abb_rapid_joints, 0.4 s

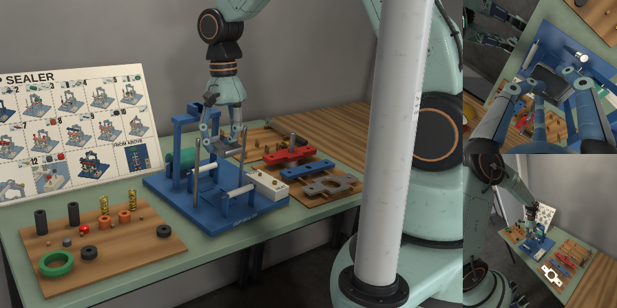R joints -13 21 111 0 53 9, 382 98 178, -20 -1 -98, 98 8 -20, 39, tips 0 3 138, 35 19 153, -35 20 153. Torso joints 280. Base. Camera -325 650 571, 71 -57 -43, -60 -80 7
MoveAbsJ [-13.1,20.6,110.6,0.0,52.5,8.7], vmax, fine, tool0;
g_MoveTo 38.9;
Set_thumb [0.0,2.6,138.4];
Set_index [34.5,18.9,153.2];
Set_middle [-35.3,19.5,153.4];
Set_torso [280.0];
Set_base [0.0,0.0,0.0];

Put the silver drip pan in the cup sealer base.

MoveAbsJ [-12.8,27.0,112.1,-0.1,44.4,8.7], vmax, fine, tool0;
g_MoveTo 23.7;
Set_thumb [0.0,2.5,138.4];
Set_index [25.1,17.3,151.9];
Set_middle [-26.3,18.2,152.5];
Set_base [-0.2,0.0,0.0];
